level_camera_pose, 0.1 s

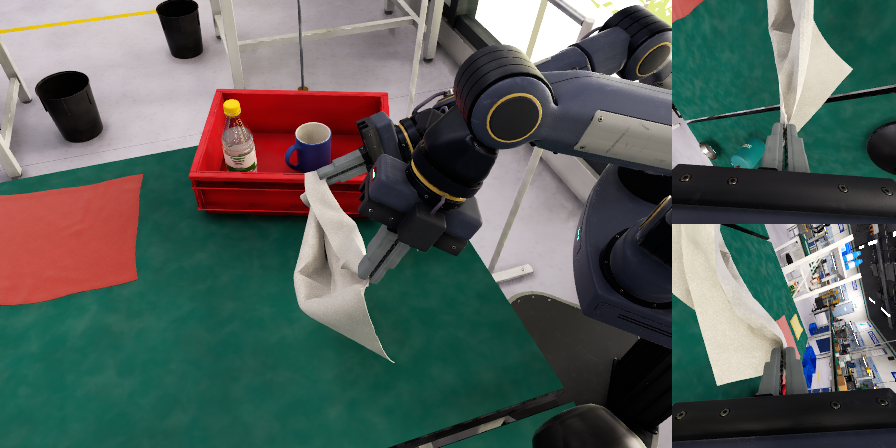R -10 541 583, -92 28 -29, -34 -92 21, 3. L 43 442 330, -43 89 -13, 90 42 -14, 2. Camera 791, 1 75 67, 100 -1 0
R498635396408528471466408521003 L511610332457589487590542486002

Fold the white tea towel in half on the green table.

R500639395408528471464413532006 L511606334455588486589543483004
